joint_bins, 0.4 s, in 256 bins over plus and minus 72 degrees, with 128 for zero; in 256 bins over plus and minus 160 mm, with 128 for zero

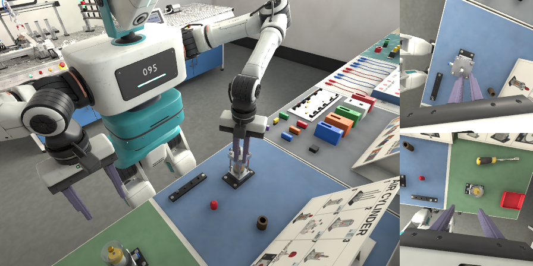R joints 139 73 -121 134 -69 92 63, 304 -288 233, 0 0 -100, -8 -100 0, 71. L joints 111 30 -116 112 -78 70 9, 401 113 133, 0 0 -100, 92 40 0, 16. Torso joints 334. Base. Camera 696 -318 684, -57 51 -65, 71 70 -7

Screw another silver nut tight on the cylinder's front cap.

128 128 128 128 128 128 128 142 134 125 121 128 133 123 210 32 128 128 128 128
